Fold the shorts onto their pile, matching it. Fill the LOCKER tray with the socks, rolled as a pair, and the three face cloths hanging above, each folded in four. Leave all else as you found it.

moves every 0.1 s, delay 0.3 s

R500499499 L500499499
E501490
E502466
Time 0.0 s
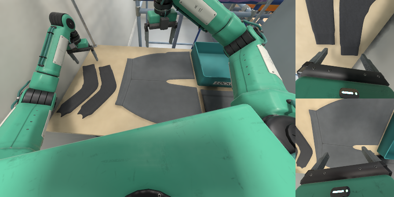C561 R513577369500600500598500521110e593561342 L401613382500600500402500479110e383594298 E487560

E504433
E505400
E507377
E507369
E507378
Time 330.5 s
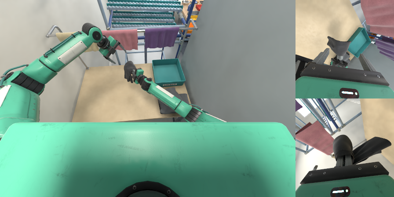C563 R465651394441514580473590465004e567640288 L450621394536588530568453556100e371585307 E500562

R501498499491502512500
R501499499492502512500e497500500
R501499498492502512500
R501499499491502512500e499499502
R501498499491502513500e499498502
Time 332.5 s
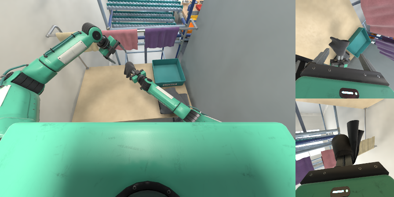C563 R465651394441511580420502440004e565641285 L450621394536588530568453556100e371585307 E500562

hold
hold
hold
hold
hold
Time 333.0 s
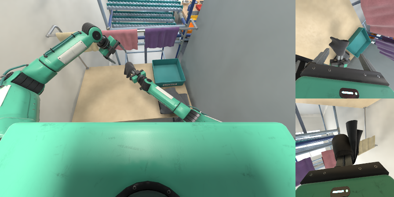C563 R465650394441511580420501441004e565641285 L450621394536588530568453556100e371585307 E500562

hold
hold
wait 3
L505508501495501504505
L509516503491502507500
L511519504489502509500
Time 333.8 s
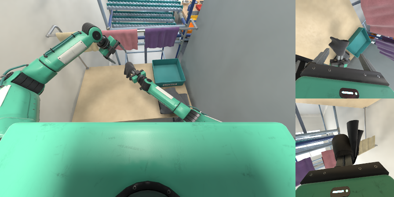C563 R465650394441511580420501441004e565641285 L450621394536588530568453556100e371585307 E500562

L510518504489502509497
L510517503489502509500
R501498498 L510517502489502509500
L510517503489503509500
L509517503490502508500
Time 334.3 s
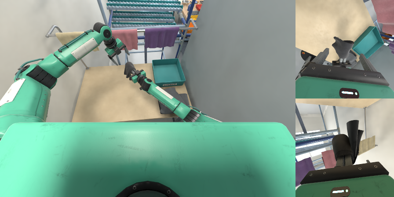C563 R465651394441511580419501441004e565641285 L454630396525596512575473560102e381585315 E500562

L507517501494501505500
L505520498
L503521497500500501500
L503521497
L503521497
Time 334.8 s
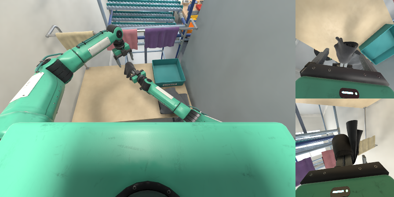C563 R465650394441511580420501441004e565641285 L458640398512599495580493560102e397584323 E500562

L503521497
L503520499
L503520498
L503512498e506502501
hold
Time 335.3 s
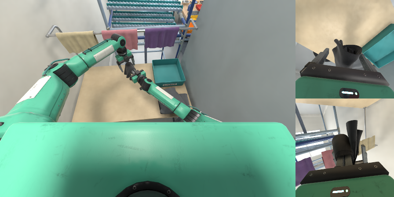C563 R465650394441511580420501441004e565641285 L460652397512599495580493560102e400590323 E500562

L500498499
hold
hold
hold
hold
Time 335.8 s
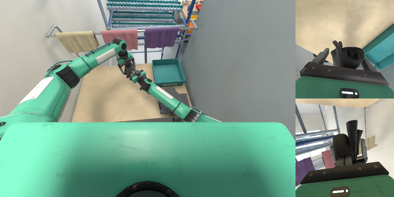C563 R465651394441511580420501441004e565641285 L460657397512599496580493560102e401592323 E500562

hold
hold
L503500499500500500460
L506500500500500500460
L507500501500500500460
L506500501500500500474
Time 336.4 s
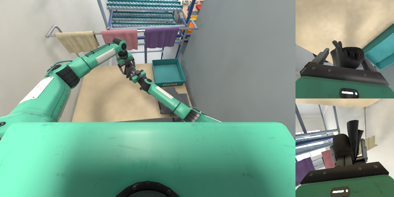C563 R465651394441511580420501441004e565641285 L460657397512599496580493560102e401592323 E500562

L505500500
L504500500
hold
hold
L501499498
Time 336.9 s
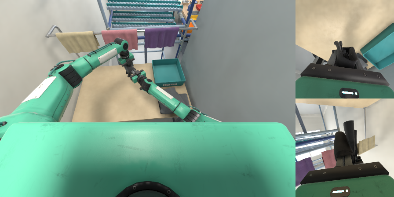C563 R465651394441511580420501441004e565641285 L463658398512599495580493560044e404592323 E500562

hold
hold
hold
L501499499500500500496
hold
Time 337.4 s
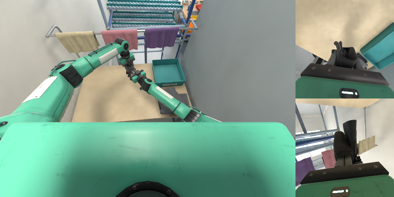C563 R465651394441511580420501441004e565641285 L463658398512599495580493560044e404592324 E500562

L501498499500500500496
hold
L501499498501500500496
L501499498
L501499498500500500496
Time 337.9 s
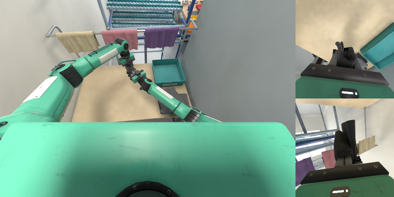C563 R465651394441511580419501441004e565641285 L463658398512599495580493560037e405592324 E500562

hold
L501499499500500500496
hold
L501498498500500500496
hold
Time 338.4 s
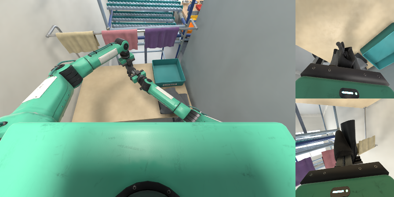C563 R465651394441511580419501441004e565641285 L463658398512599496580493560031e404592324 E500562

L501499499500500500496
hold
hold
hold
L501498498500500501496
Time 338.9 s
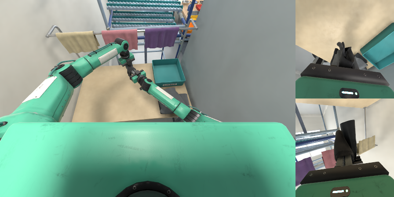C563 R465650394441511580419501441004e565641285 L463658398512599496580493560025e404592324 E500562

hold
L502499498500500500506
hold
hold
hold
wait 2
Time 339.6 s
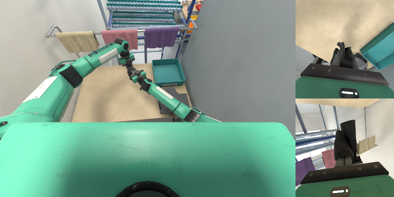C563 R466651394441511580419501441004e565641285 L463658398512599496580493560024e404592324 E500562

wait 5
R500499499500500500514
R500499499500500500509
hold
L502498498500500500506
hold
hold
L501499498500500500506
R501499498
R502499497
R503498496 L501498498500500500506
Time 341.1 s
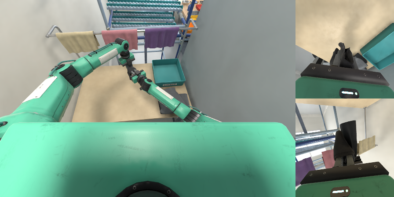C563 R466651394441511580419501441011e565641285 L463658398512599496580493560022e404592324 E500562

R503498495
R504498494 L501499499500500500506
R505498493
R507499492 L500499499500500500506
R507498492
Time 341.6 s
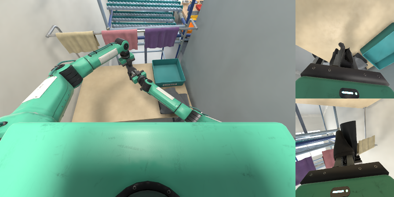C563 R466650393441511580419501441012e567642284 L463658398512599496580493560020e404592324 E500562

R504498494 L500498499500500500506
hold
L500499499500500500506
hold
L501499498
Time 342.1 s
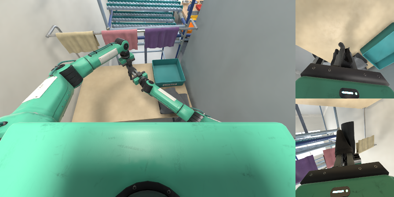C563 R468650390441511580419501441013e570642283 L463658398512599495580493560017e404592324 E500562

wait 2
R503499500
R504499501
R504501500
R503502498
R501501495
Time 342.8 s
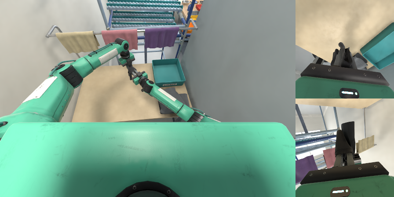C563 R469650390441511580419501441013e570642283 L463658398512599495580493560017e404592324 E500562

R499499494
R499496496
R500493498 L500498499
R503494499
R506497500
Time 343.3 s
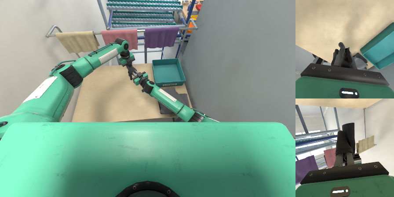C563 R469651389441511580419501441013e571643282 L463658398512599495580493560017e404592324 E500562

R505501499
R503503496
R501503494
R499500495
R500497497
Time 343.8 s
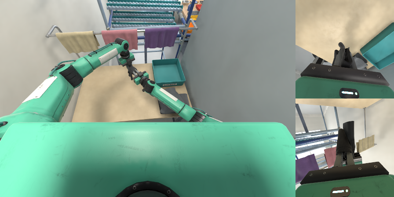C563 R471649389441511580419501441013e572642282 L463658398512599495580493560017e404592324 E500562

R502496498
hold
hold
hold
hold
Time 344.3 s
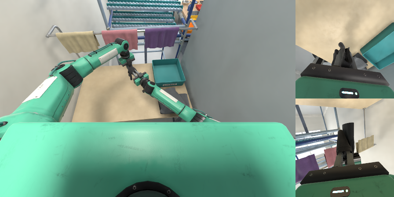C563 R471650388441511580419501441013e573643281 L463658398512599495580493560017e404592324 E500562

R503500498
R504501497
R504499495
R502496494
R503496495
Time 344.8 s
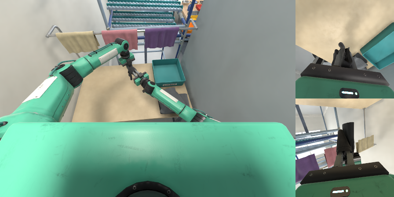C563 R471650387441511580419501441013e573643281 L463658398512599495580493560017e404592324 E500562

R503496496
R504499495
R504501494
R504500493
R504497493
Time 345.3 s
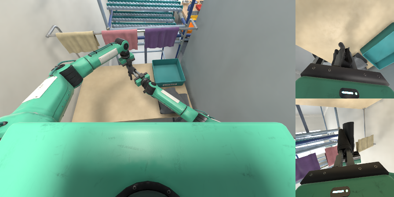C563 R473649386441511580419501441013e576643280 L463658398512599495580493560017e404592324 E500562

R506497492
R507498491
R509497488
R511497485
R512497483
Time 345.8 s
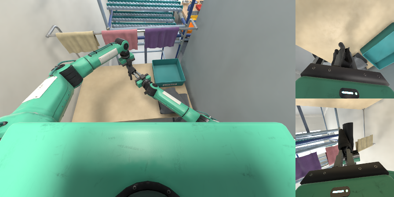C563 R475649382441511580419501441013e579643278 L463658398512599495580493560017e404592324 E500562

R511496484
R507498490
hold
hold
hold
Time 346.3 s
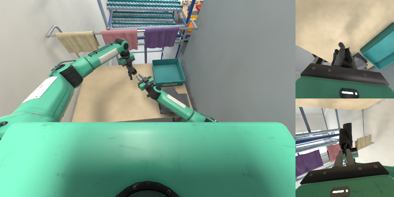C563 R480648375441511580419501441013e585644273 L463658398512599495580493560017e404592324 E500562

hold
R501498499
hold
R500495498503499499500
R499490498507498496500e497501499
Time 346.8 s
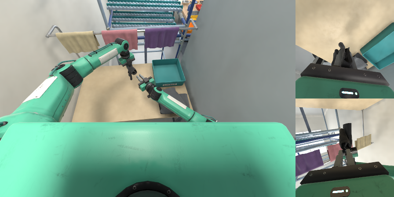C563 R481648375441511580419501441013e586644272 L463658398512599495580493560017e404592324 E500562

R499484497511498494500
R499478496516497492500
R500473495521497489500e496504495
R500469493526497486500e494505492
R500466490530497483500e494505490
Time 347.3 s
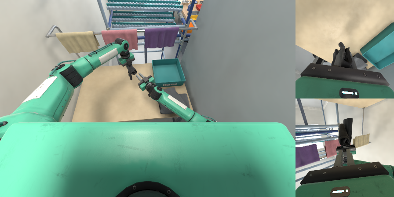C563 R480643374440505580422514440013e586645271 L463658398512599495580493560017e404592324 E500562

R500464488534498480500e493505489
R501464485537499477500e492506488
R502466483540500474500e492507486
R504470482542502471500e491507484
R505474481544504468500e490507483
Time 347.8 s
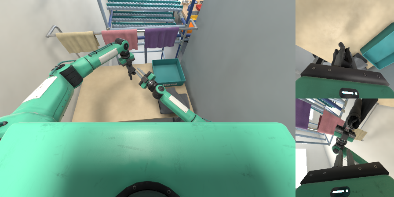C563 R480626370434484573438567459013e584647267 L463658398512599495580493560017e404592324 E500562

R506481481545505465500e490507482
R508489482546507462500e489507482
R511496485545508459500e490507481
R515505489544508457500e491506482
R519512493542509455500e492504483
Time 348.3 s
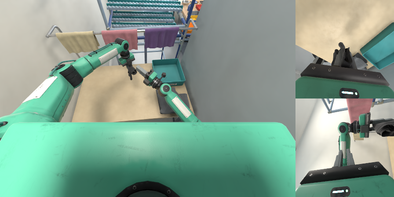C563 R482613360423474559493595532013e582650259 L463658398512599495580493560017e404592324 E500562

R524518497539509454500e493503483
R531524501535508452500e494503484
R538528503531508451500e494503484
R544529505527507451500e493503484
R549528505522506452500e493502485
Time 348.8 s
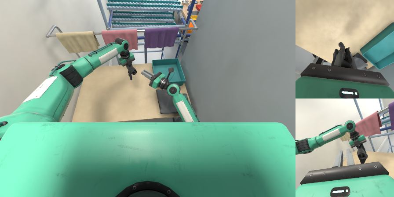C563 R493619357419498559557522579013e578653248 L463658398512599495580493560017e404592324 E500562

R552527503517506454500e493502486
R555525501512506457500e493501486
R555522498508505460500e493501488
R554519495505504463500e494501489
R551516493502504467500e494501491
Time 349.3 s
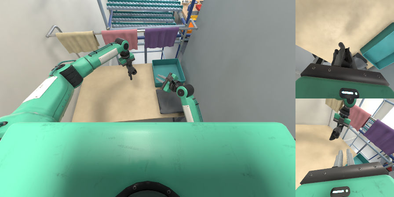C563 R518634359443535574545438564013e575654238 L463658398512599495580493560017e404592324 E500562

R545512492500503472500e495500493
R538509492499503477500e496500495
R530506493499502482500e496500497
R522503494499502488500e496500499
R513501495499501493500e497500500
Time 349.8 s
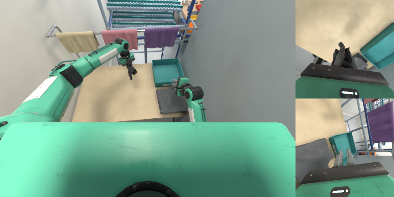C563 R546644356477557579503420559013e573654231 L463658398512599495580493560017e404592324 E500562

R505500497499501497500e499500502
Re499500503
hold
hold
hold
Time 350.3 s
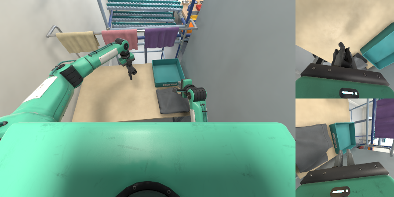C563 R554646354489562578491421561013e572654228 L463658398512599495580493560017e404592324 E500562

hold
hold
R499500499
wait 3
L500499498
L499499497 B501500499
L499499495 B503500499
R500499499 L499499495 B504501498
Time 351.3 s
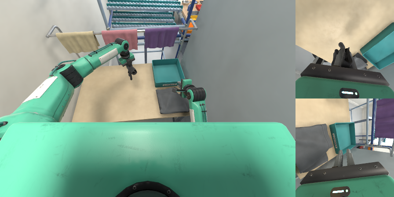C563 R554646354489562578491421561013e571654228 L463658398512599495580493560017e404592324 E500562

L498499494500499500500 B505501498
L497499492 B506501497
L496499490500499500500 B507501496
L497499489 B508502496
L497499488500499500500 B509502496
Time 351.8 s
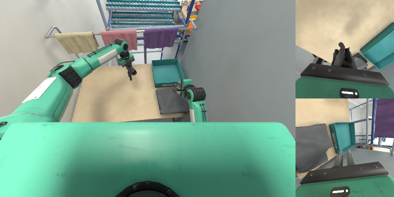C563 R554646354488562578491421561013e571654229 L463658397512599496579493560017e402593323 E500562

L495499487 B510502495
L495499486500499500500 B511502494
L495499485 B513502494
L495499484500499500500 B513502494
L495499483499498500500 B514502493
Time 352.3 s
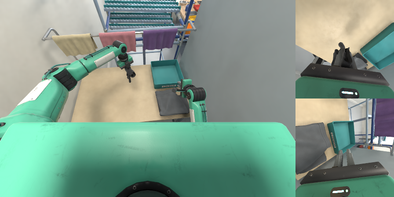C563 R554646354488562578491421561013e571654229 L460658391512599496578493562017e396594320 E500562

L494499482 B514502493
L494499482500499500500 B515503493
L494499481500498500500 B515503492
L494499480 B516503492
L495499480500499500500 B516502492
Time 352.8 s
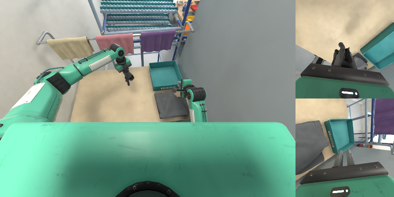C563 R554646354488562578491421561013e571654229 L457658383512599496577493564017e389595316 E500562

L495499480500498500500 B517503492
L495499480e487498492 B517503492
L494499480500498500500 B517503492
L494499479 B517502492
L496499478499499500500 B517503492
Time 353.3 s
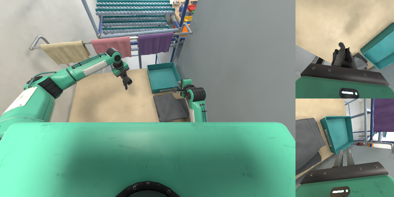C563 R554646354488562578491421561013e571654229 L454658373512599497575493566017e381596310 E500562

L496499480499498500500 B516503492
L495499480 B516503492
L495499480500499500500 B516502492
L496499481500498500500 B516503492
L496499481 B515503492
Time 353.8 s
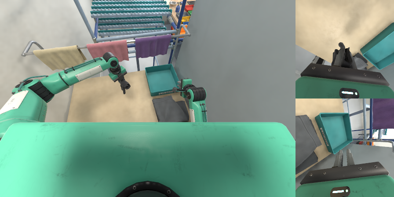C563 R554645354488562578491421561013e572654229 L451658362512599497573493568017e373595304 E500562

L496499481500499500500 B515502493
L497499482500499500500 B514502493
L498499484 B513502493
L497499485500499500500 B512502494
L498499485500498500500 B511502495
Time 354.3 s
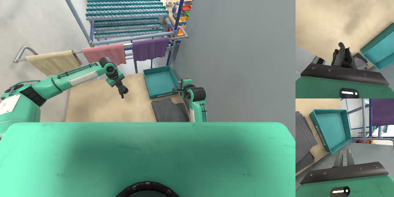C563 R554645354489562578491421561013e572654229 L448658353512599497571493570017e368595298 E500562

L498499486 B511502495
L498499487 B510502495
L498499489500499500500 B509502496
L499499491 B507501496
L499499491 B506501497
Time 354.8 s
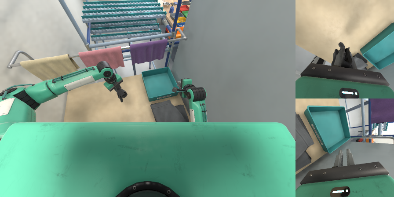C563 R554645354489562578491421561013e572654229 L447658345513599498569493572017e363595294 E500562

L500499492 B505501497
L500499494 B504501498
L500499496499499500500 B503500499
L500499497
hold
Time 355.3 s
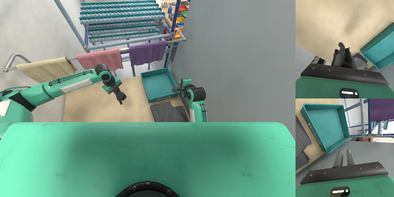C563 R554645354489562578491421561013e572654229 L445658340513599498568493573017e361594291 E500562

hold
hold
hold
hold
hold
